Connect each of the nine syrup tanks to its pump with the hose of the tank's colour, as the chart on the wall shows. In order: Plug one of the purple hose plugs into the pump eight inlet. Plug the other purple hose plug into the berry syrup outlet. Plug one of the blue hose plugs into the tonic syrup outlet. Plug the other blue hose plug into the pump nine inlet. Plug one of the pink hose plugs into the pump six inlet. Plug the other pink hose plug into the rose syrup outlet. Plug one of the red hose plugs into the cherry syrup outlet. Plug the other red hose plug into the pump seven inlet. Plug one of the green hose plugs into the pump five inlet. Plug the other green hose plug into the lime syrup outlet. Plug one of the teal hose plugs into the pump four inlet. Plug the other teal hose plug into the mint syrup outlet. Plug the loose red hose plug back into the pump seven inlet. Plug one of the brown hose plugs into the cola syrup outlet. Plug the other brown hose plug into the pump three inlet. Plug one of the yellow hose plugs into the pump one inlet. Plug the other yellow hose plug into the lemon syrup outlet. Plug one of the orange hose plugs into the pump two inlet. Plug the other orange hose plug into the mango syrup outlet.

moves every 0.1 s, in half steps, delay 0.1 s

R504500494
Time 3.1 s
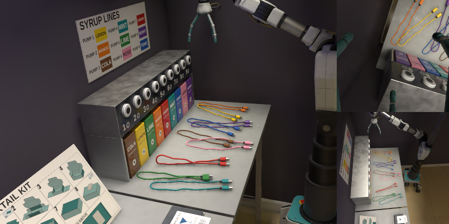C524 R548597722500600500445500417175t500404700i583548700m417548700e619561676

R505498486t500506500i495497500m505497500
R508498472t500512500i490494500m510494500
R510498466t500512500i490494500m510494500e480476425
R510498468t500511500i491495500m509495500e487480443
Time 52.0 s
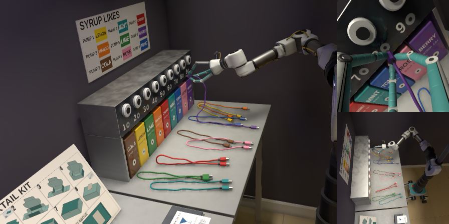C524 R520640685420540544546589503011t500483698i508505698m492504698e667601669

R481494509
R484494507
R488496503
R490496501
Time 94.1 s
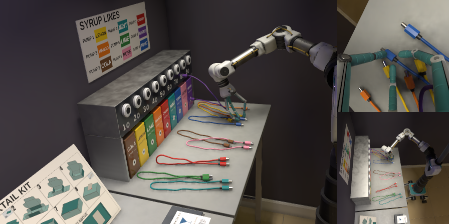C524 R581695652536592488412538529029t500479699i518510700m482510699e640593663

R510506493
R512506493500500498500t500499500i497498500m502499500
R510506495497500488500i496497500m504498500
R506508496493500480500i496497500
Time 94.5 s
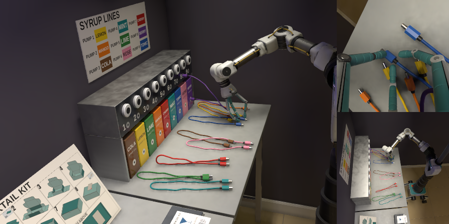C524 R581695652535593488412537529029t500478699i518510700m482510699e641593664

R502508496493500480500i495497500m504498500
Rt500499500i496498500m504498500
Rt500501500i498501500m501500500
R506502496t500508498i493498497m509498497
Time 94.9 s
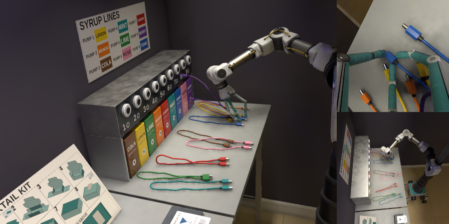C524 R582696651544589486416546528023t500475699i512506699m486506699e636595662

R506494496t500515496i485493494m516494494
R504486496t500516495i480490492m521490492
R504472498t500513496i480489492m520490492
R502462498t500510497i479490491m520490492
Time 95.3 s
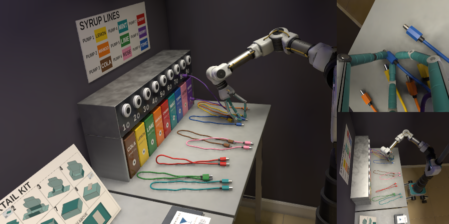C524 R583695651545588486416547528017t500482698i512505699m488506698e636595662

R502448498
R502444496
R500454496i479491491
Rm521491491e500490498
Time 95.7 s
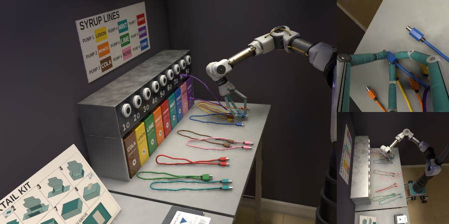C524 R583689651544588485416547528017t500482698i512505699m488506698e637592662

hold
hold
Ri478492491
hold
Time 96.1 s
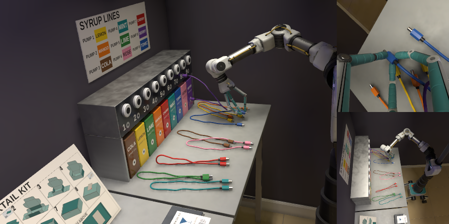C524 R583686651545588485416547528017t500482698i512505699m488506698e638591662

R500500498m521492491
R498516498498500494500
R494534500495500488500
R492548500493500482500
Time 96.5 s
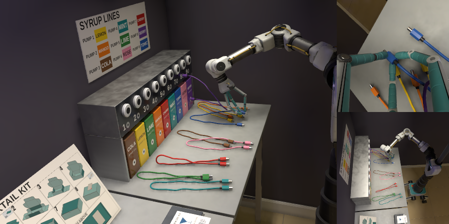C524 R583686651545588485416547527017t500482698i512505699m488506698e637591662

R492552500493500482500t500507498i483494494m517494494
R494540500495500486500t500502499i494498498m506498498
Rt500499500i501500500m499500500
Rt500498500i501501500m499501500
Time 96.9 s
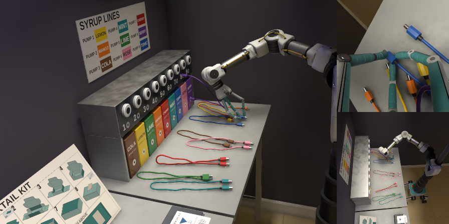C524 R582693651553583482421556526017t500482697i512505699m488506698e628597659

Rt500497501i501501500m499501500
R502498496502500500500t500497501i501501500m499501500
Rt500496501i502502500m498502500e496498498
Rt500498500
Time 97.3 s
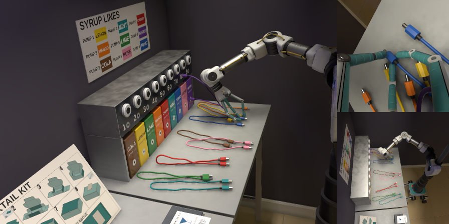C524 R582695651554582482422557525022t500479698i514506699m485507699e627598658

Ri503503500m496503500
R500496498i505504500m496503500
R500494498t500500501
R500480498m498501500
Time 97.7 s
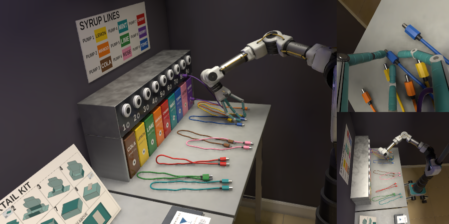C524 R582695651554582482422557526030t500477698i518510699m482510699e627597658

R500464498t500499501i499500500m501499501
R496452502502500508500t500500501m501500500
R492450508505500514500t500506499i491495498m508496498
R483448513509500523500t500501500i499500500m501499500
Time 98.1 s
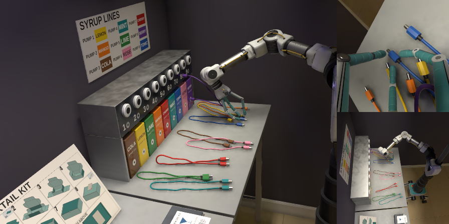C524 R581691651554582482422557526032t500477699i519511699m481511699e628595658

R479444515511500527500t500506498i492496498m508495498e543464512
R477446515511500527500t500499501i504502502m497502502
R479452513509500527500t500499501i503501501m497502501
R486466507
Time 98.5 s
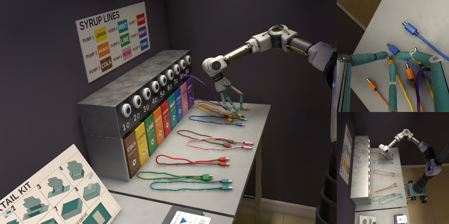C524 R578685654544588485416547528020t500482698i513508698m487507698e635590661

hold
hold
hold
hold
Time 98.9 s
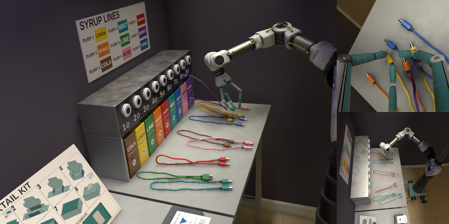C524 R575680656536593488412538529029t500479700i518510699m482510699e638588662

hold
R505516488498502494500
R509538478497504488500
R512556471495508484500
R512562469493508482500
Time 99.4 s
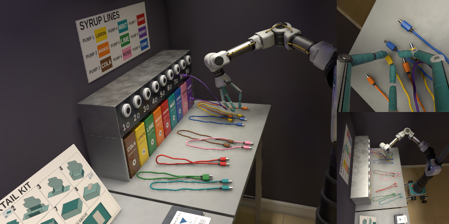C524 R576682655538592487413540529029t500479700i518510699m482510699e637589661

R509554476495506486500
R507546484e474526493
R506532498e486514495
R508520508e498512500
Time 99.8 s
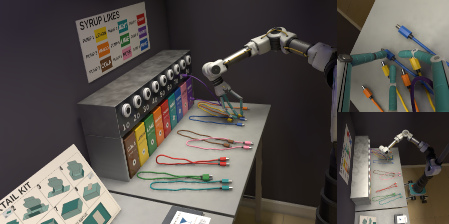C524 R578691651545588483418548531029t500479700i518510699m482510699e632594660

R513512515e506506502
R517506513502500502500e518504507
R522500501505500512500
R523496487511500523500
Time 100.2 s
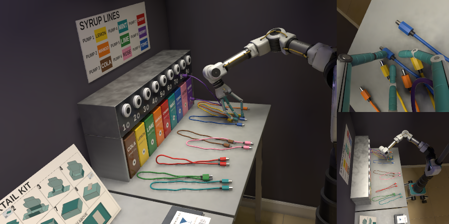C524 R579694653545588483418548531029t500479700i518510699m482510699e632594660

R517500483509500523500
R513506485
R507508488
R506506492
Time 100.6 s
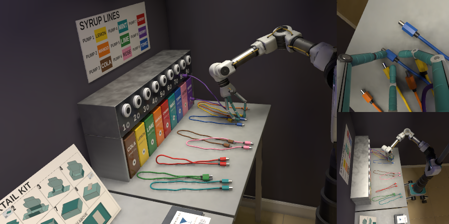C524 R581695652536592487414538533029t500479700i518510699m482510699e641593664

R510504493
R512504493t500503500i498499500m502499500
R510508493497500490500t500500501i496498500m504498500
R506510494493500482500t500499500i496498500
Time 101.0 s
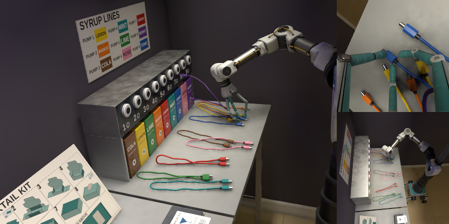C524 R582695651535593487413538533028t500479699i518510699m482510699e642593664

R502510494493500482500t500499500i496498500m504498500
R500506496495500488500i496498500m504498500
Rt500500501i496498500m504499500
Rt500501500i499500500m501501500
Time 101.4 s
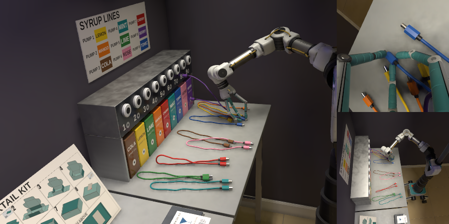C524 R583696651543589484417545532021t500478699i513506699m487507699e637595662

R504496496t500508498i493496497m508496497
R504488496t500510496i490495496m510495496
R502474496t500511497i488494496m512493496
R502460498t500510497i487492495m513492495
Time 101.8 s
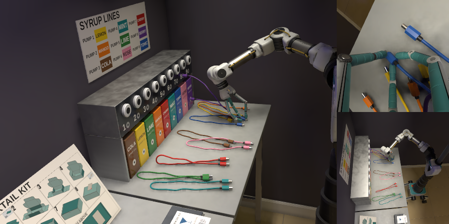C524 R583695650543589484417546531018t500480699i511506699m488506699e637595662

R500448498t500508498i485492494m515491494e504478498
R500444498t500509497i484491493m516491493
R500454496t500510497i483491493m517491493
R502472496t500512496i482491492m518491492
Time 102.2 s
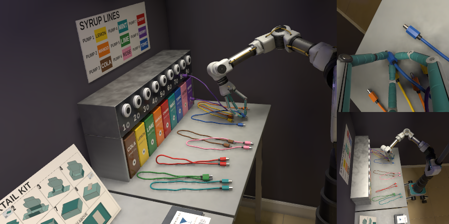C524 R583690651543589484417546531014t500483698i510505698m489505699e638592662

Ri481490492m519490492
hold
hold
hold
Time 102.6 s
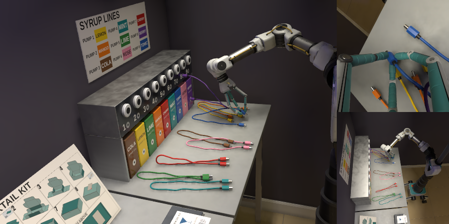C524 R583686650543589484417546531013t500483698i510505698m489505698e639590662

hold
hold
Rm520491492
hold
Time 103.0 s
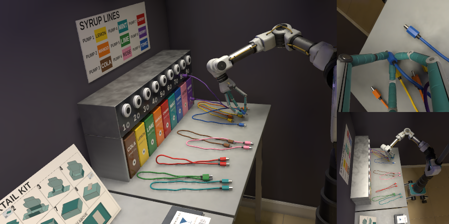C524 R583686650543589484417546531013t500483698i510505698m489505698e639590662

hold
hold
R493492488494486502500t500514496i476488489m523488489
R483486477486470505500t500521493i469484484m530483484
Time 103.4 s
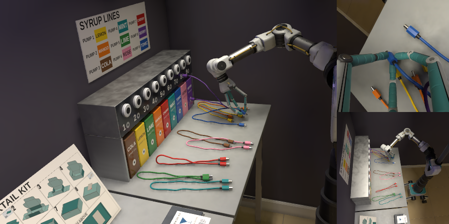C524 R583686650544589484417547531013t500483698i510505698m490506698e639590662

R470482466475450511500t500522492i468484483m532483483
R456480462467434514500i468483483
R442480461461422516500e449510481
R428480462459414516500e435510472
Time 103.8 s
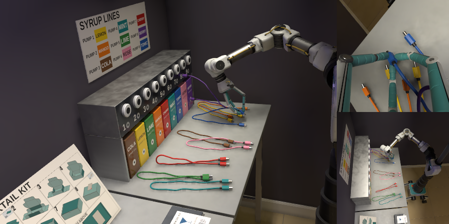C524 R580684647544589484411545508012t500484697i508505698m490505698e636591661

R414482467457408518500
R401484473455404520500
R397486484460400530500
R396486494468396542500e461516480
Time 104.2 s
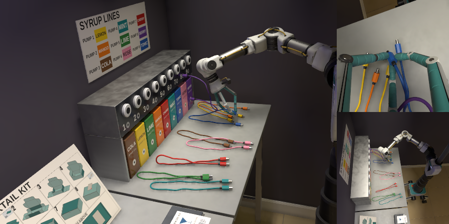C524 R567681642544589484416534458012t500484697i508506698m490505698e625593656

R400486505481390559500e504502502
R403484515494386572500
R407486525508382579500t500520493i470482484m534484483
R412488533520380581500
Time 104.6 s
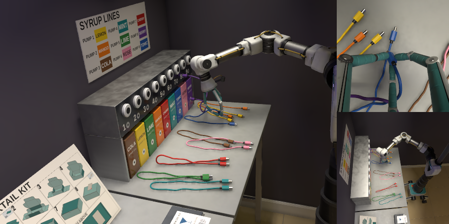C524 R550681643527596492448507415012t500484697i508506698m490505698e622594655

R416494539534380578500e594520547
R418498544548382577500
R419504548562388573500
R421510548572394568500
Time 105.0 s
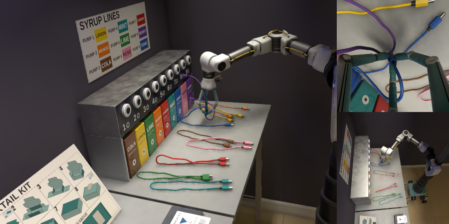C524 R534680650485598509506510401011t500484697i508505698m491505698e634596662

R429518546581402562500
R436524543587412557500
R450528535589424551500
R460530528592434545500t500523491m531482484
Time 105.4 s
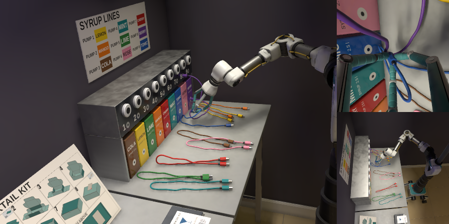C524 R519681660444579526543554428011t500484697i509505698m491505698e646606666

R475528517580448536500
R483524511563462527500
R492516504541478518500
hold
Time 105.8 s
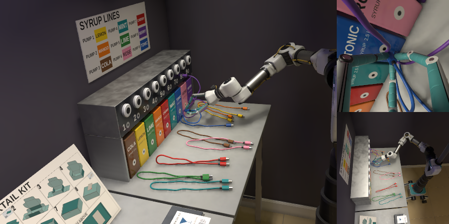C524 R511683665421551533544586473011t500484697i509505698m491505698e651618667

hold
R500498498504498502500
hold
hold
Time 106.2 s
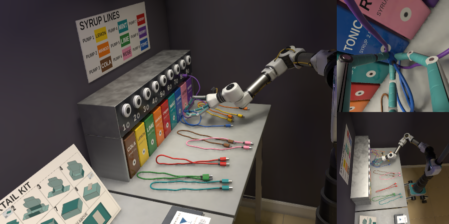C524 R511684665417544534541590483011t500484697i509505698m491505698e652621667

R519496489
R537490480498500498500
R560476467493502490500e542468510
R574460460485504477500
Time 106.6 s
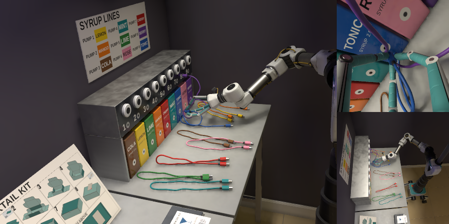C524 R513684664417544534541590483011t500484697i509505698m491505698e653621667

R583438452476508463500
R585424447469510448500
R581412444465512438500
R575408442464514432500
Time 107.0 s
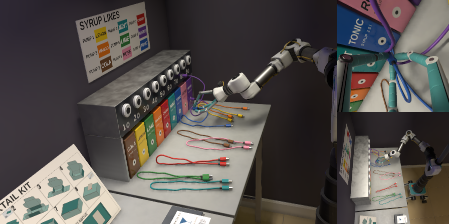C524 R524677659426559531553581473011t500484697i508505698m491505698e659611669

R567404444464514428500
R559404445464516428500
R549408453466516430500
R536418458469514436500
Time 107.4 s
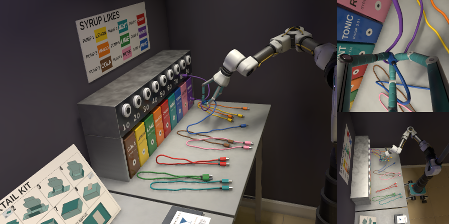C524 R537666651453585523573552456011t500485697i508505698m490505698e655594667

R524438467477510453500e436434468
R513460477486506471500e459462480
Re481480489
hold
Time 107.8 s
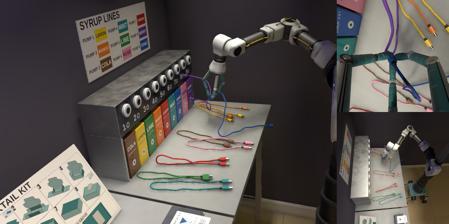C524 R543657646480597513581524446011t500485697i508505698m490505698e646582663

hold
R500496498
hold
hold
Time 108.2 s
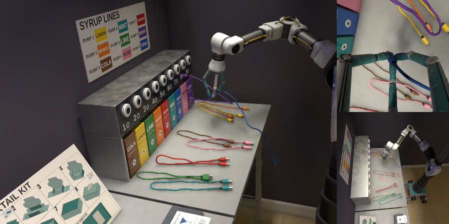C524 R544656645482598512581521445011t500485697i508505698m491505698e645581662

hold
hold
hold
hold
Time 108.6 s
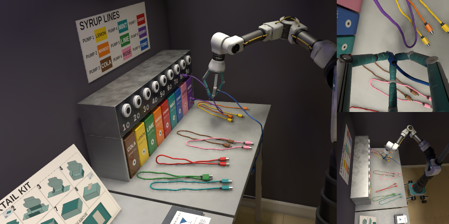C524 R544656645482598512581521445011t500485697i509505698m491505698e645581662

hold
hold
hold
hold
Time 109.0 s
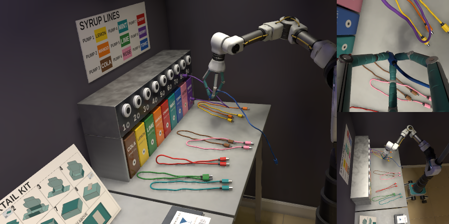C524 R544656645482598512581521445011t500485697i509505698m491505698e645581662

hold
hold
hold
hold
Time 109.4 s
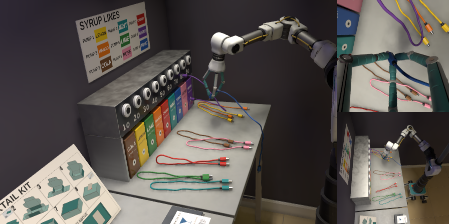C524 R544656645482598512581521445011t500485697i509505698m491505698e645581662

hold
hold
hold
hold
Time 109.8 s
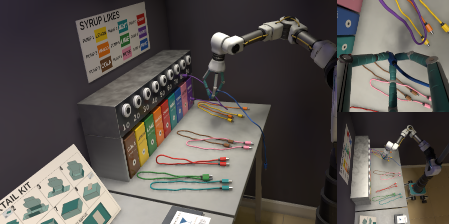C524 R544656645482598512581521445011t500485697i509505698m491505698e645581662

hold
hold
hold
hold
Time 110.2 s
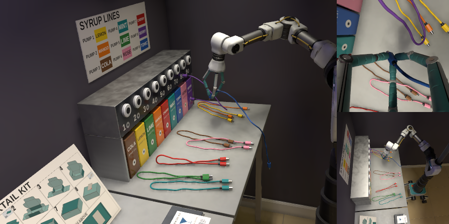C524 R544656645482598512581521445011t500485697i509505698m491505698e645581662

hold
hold
hold
hold
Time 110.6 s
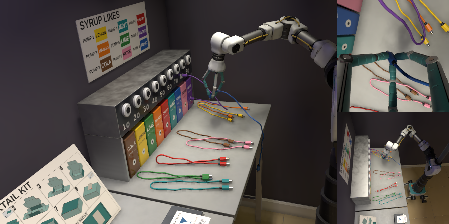C524 R544656645482598512581521445011t500485697i509505698m491505698e645581662

hold
hold
hold
hold
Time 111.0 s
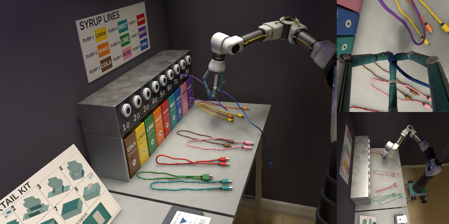C524 R544656645482598512581521445011t500485697i509505698m491505698e645581662

hold
hold
hold
hold
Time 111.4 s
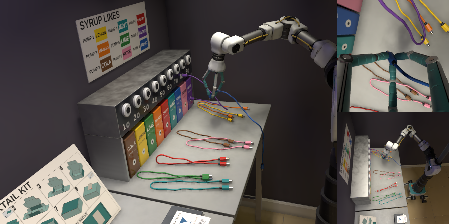C524 R544656645482598512581521445011t500485697i509505698m491505698e645581662

hold
Ri468482483m530481484
hold
hold
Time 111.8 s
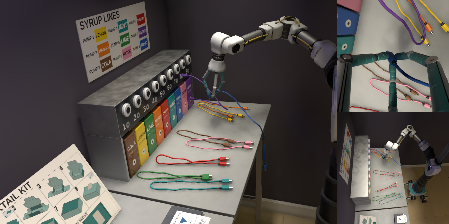C524 R544656645482598512581521445011t500485697i508505698m491505698e645581662

hold
hold
hold
hold
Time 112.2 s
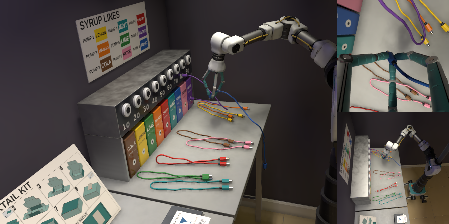C524 R544656645482598512581521445011t500485697i508505698m490505698e645581662

hold
hold
hold
R488506505507496514500
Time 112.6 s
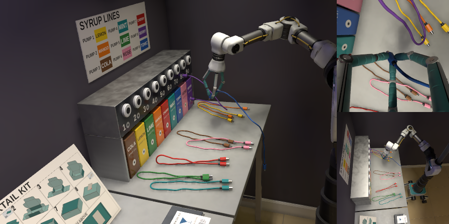C524 R544656645482598512581521445011t500485697i508505698m490505698e645581662

R473518513516492531500
R461538524525488547500
R450554529531486560500
R442570533534484566500
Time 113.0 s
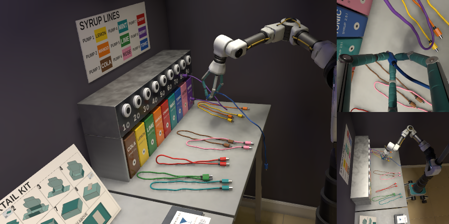C524 R539658648470594517579534449011t500485697i508505698m490505698e648585664

R438580535536484568500t500522492i469482483m531482483
R436586535536484568500
R434590536536484568500
R434590536535486562500
